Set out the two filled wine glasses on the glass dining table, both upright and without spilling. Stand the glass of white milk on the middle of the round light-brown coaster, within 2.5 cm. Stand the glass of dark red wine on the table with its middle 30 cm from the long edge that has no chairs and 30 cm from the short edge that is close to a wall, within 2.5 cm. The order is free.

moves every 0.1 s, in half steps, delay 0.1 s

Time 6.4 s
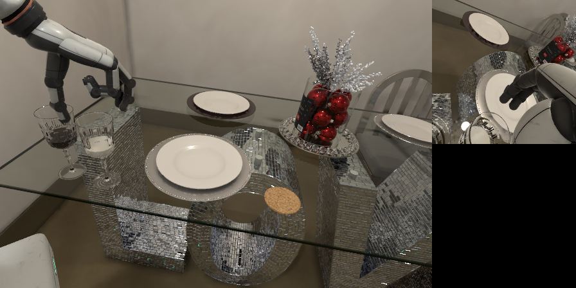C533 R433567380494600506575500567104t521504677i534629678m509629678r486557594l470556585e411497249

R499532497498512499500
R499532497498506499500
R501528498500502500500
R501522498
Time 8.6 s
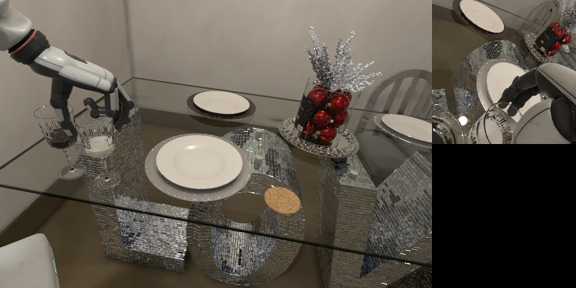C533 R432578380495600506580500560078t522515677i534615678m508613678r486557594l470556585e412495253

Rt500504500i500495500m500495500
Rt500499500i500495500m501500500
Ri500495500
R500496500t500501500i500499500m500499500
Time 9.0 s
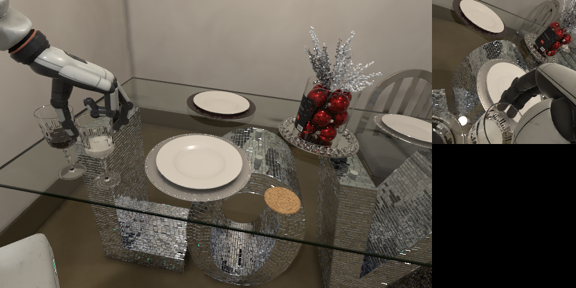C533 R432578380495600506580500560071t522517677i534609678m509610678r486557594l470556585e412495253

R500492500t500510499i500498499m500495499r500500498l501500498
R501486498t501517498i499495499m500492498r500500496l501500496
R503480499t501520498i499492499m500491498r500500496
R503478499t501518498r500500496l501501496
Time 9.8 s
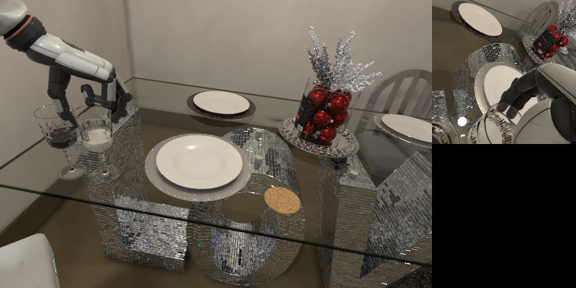C533 R432572380495600506580500560066t522520676i533607678m509608678r486557587l470557578e413496253

R501488498
Rr499501496l500501497
hold
R501498498
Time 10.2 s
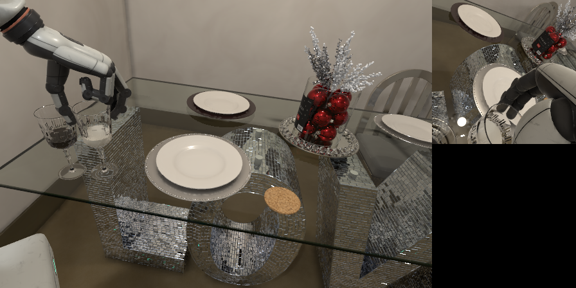C533 R432570380495600506580500560066t522520677i533607678m509607678r486558583l469558575e413496252

Rr500502499l500501499
hold
hold
R500498500r500502499
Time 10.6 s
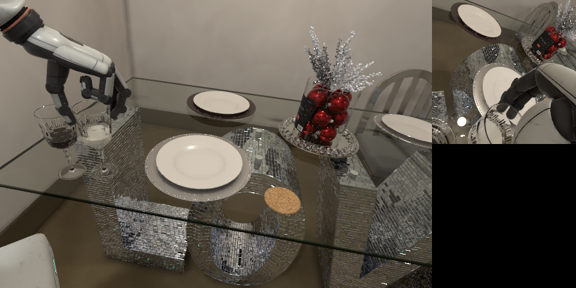C533 R432570380495600506580500560066t522520677i533607678m509607678r486560580l469559573e413496252

R500496500
R501492498
R501486498
R503482499
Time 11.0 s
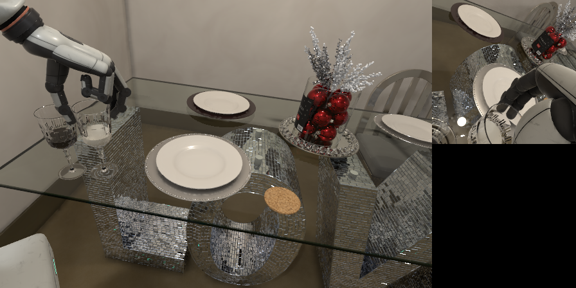C533 R432569380495600506580500560066t522520677i533607678m509607678r486561580l469560572e413496252

R505478498
R513474497
R520470497
R530470498
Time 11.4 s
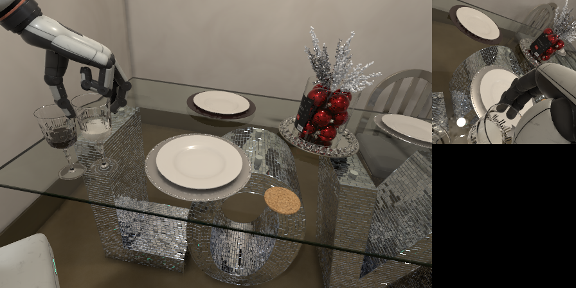C533 R433565380495600506580500560066t522520677i533607678m509607678r486561580l469560572e412496252

R542474497
R552480495
R557486493
R564490494
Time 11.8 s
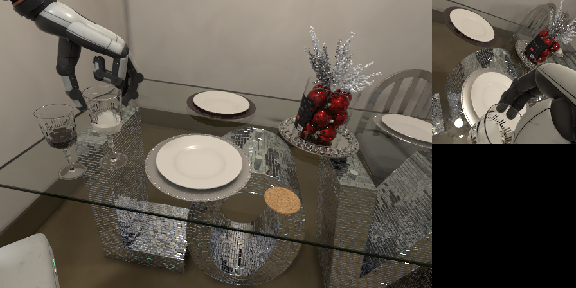C533 R442560379495600506580501560066t522520677i533607678m509607678r486561580l469560572e408496251

R565494495
R571496493
R573498492
R576498492
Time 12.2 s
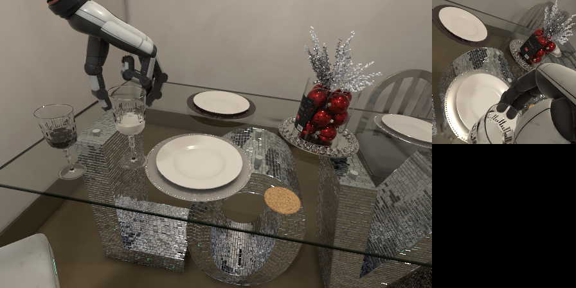C533 R456558378494600506580501560066t522520677i533607678m509607678r486561580l469560572e402495254

R575500493
R575500493
R576502492
R576500492
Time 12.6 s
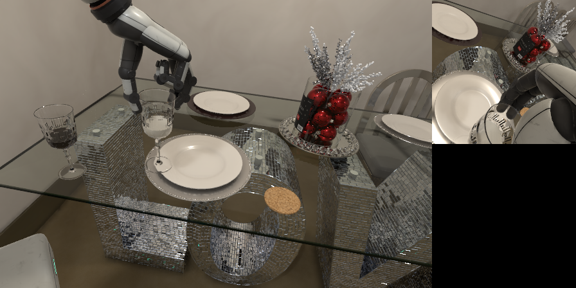C533 R472558377494600506580501560066t522520677i533607678m509607678r486561580l469560572e399494261

R578500493
R575498493
R573498492
R573500492
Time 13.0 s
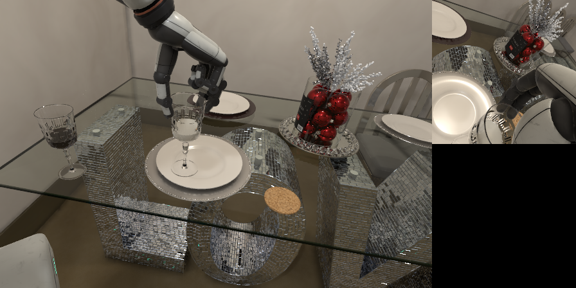C533 R489559376494600506580501560066t522520677i533607678m509607678r486561580l469560572e400492270

R575500493
R576500492t500518498
R573500490
R572498492
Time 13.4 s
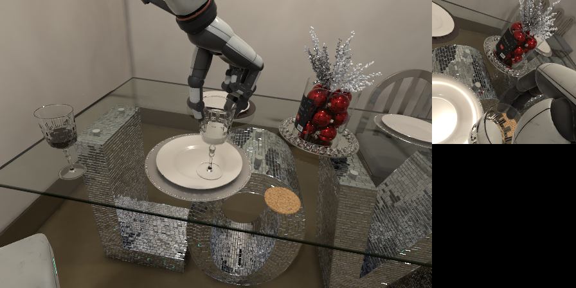C533 R506559374494600506580501560066t522520677i533607678m509607678r486561580l469560572e405490279

R572496494
R573496492
R574498491
R576498492
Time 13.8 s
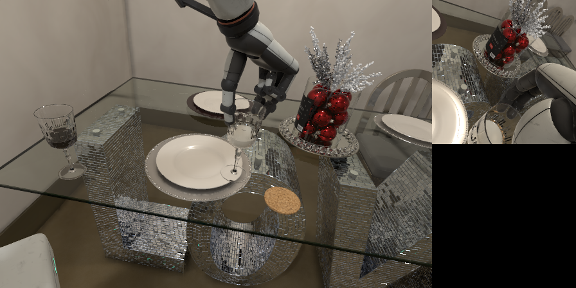C533 R522559373494600506580501560066t521520677i533607678m509607678r486561580l469560572e414490286

R573498492
R569498492
R566500493
R561508495
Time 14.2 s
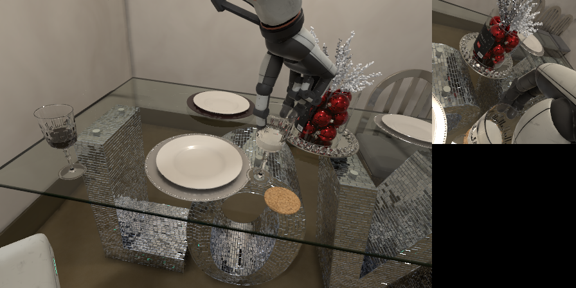C533 R538559372494600506580501560066t521520677i533607678m509607678r486561580l469560572e425492292

R555516494
R545522496
R535524498
R521526497
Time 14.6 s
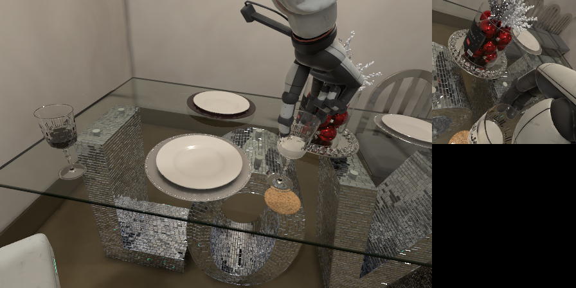C533 R551562371494600506580501560066t521520677i533607678m509607678r486561580l469560572e435494297

R513526496
R506524496
R501522498
R498516499
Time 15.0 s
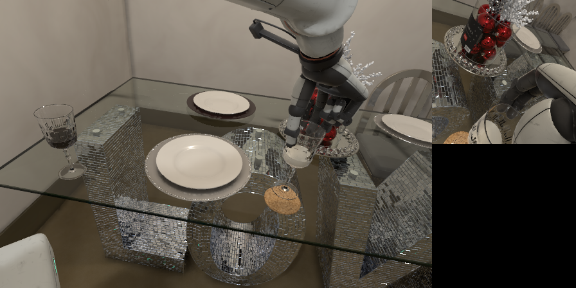C533 R555568371495600506580501560066t521520677i533607678m509607678r486561580l469560572e438496298

R498508499
R498504499
R498502499
hold
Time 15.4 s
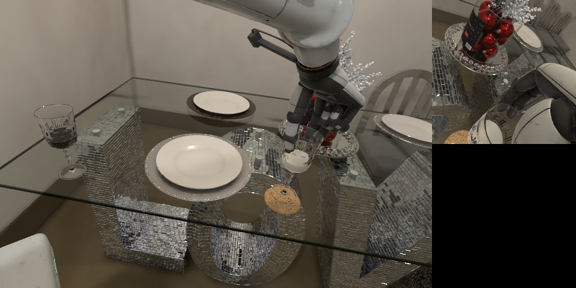C533 R555571371495600506580500560066t521520677i533607678m509607678r486561580l469560572e438496298

hold
hold
hold
hold
